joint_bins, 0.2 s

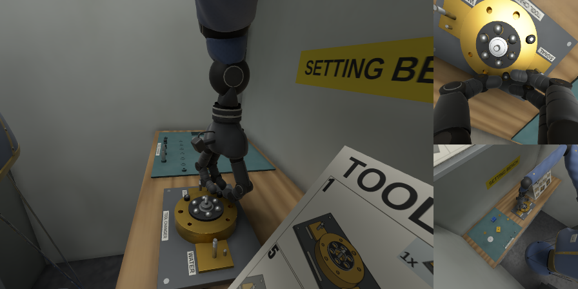R joints 122 53 -126 125 -72 9 59, 616 -326 51, 0 0 -100, -16 99 0, 12, tips 0 -18 159, 15 17 160, -15 16 160. Torso joints 618. Camera 394 -649 328, 49 79 -37, 86 -51 5

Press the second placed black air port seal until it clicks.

129 128 128 128 127 129 128 21 128 128 128 128 128 128 128 128 128 128
